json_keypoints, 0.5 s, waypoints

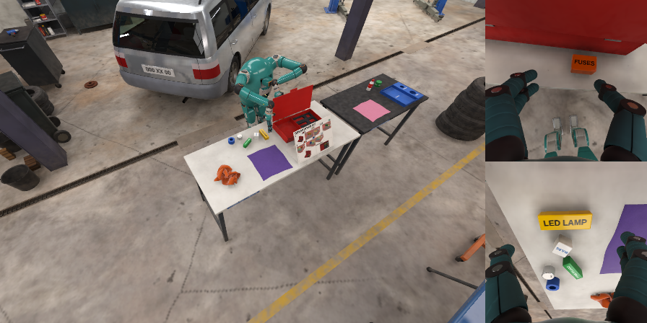R 491 -376 130, -4 -14 -99, 97 -23 -1, 126, tips 0 -87 138, 12 86 140, -12 86 140. L 382 -23 118, 60 -10 -80, -17 -99 0, 87, tips 0 53 146, 12 -51 147, -12 -51 147. Base. Camera 1461 -1507 1495, -46 40 -79, 67 74 -1
{"right": {"points": [496.2, -359.9, 248.5, 420.2, -359.7, 130.3, 562.5, -392.8, 129.0], "thumb": [0.0, -87.1, 138.0], "index": [11.5, 85.7, 139.6], "middle": [-11.5, 85.7, 139.6]}, "left": {"points": [310.4, -10.5, 213.5, 373.0, -75.8, 118.1, 391.3, 29.9, 118.1], "thumb": [0.0, 52.9, 145.8], "index": [11.5, -51.4, 147.0], "middle": [-11.5, -51.4, 147.0]}, "base": [0.0, 0.0, 0.000]}

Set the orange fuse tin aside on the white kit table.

{"right": {"points": [495.5, -361.0, 234.9, 420.4, -360.2, 116.1, 562.5, -394.5, 116.0]}, "left": {"points": [305.7, -18.9, 205.7, 369.2, -85.3, 111.6, 388.6, 20.7, 111.6], "thumb": [0.0, 53.2, 145.8], "index": [11.5, -51.8, 146.9], "middle": [-11.5, -51.8, 146.9]}, "base": [-0.1, 0.0, 0.000]}
